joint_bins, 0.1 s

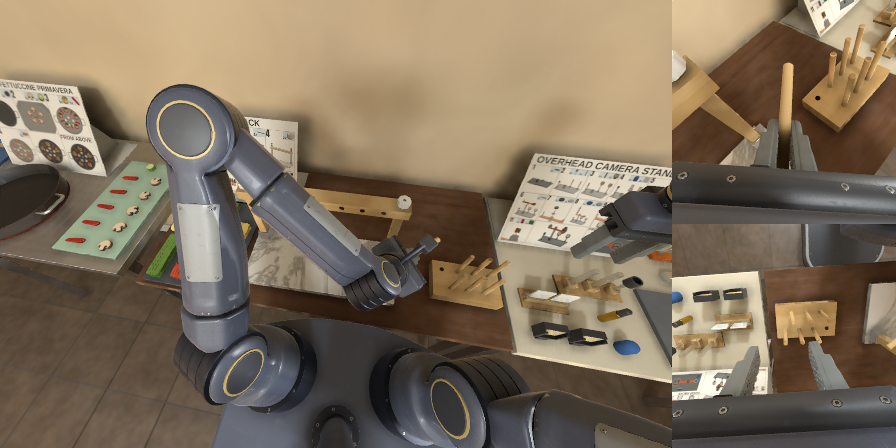R joints -16 -13 -25 97 -25 92 -10, 293 -391 369, 0 0 -100, 0 100 0, 52. L joints -20 43 51 131 68 -57 91, 324 -124 214, 62 -45 -65, -73 -62 -27, 11. Torso joints 530. Base. Camera 42 10 732, 55 9 -83, 16 -99 0

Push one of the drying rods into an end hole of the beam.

128 128 128 128 128 128 128 120 131 126 132 132 129 124 154 0 128 128 128 128
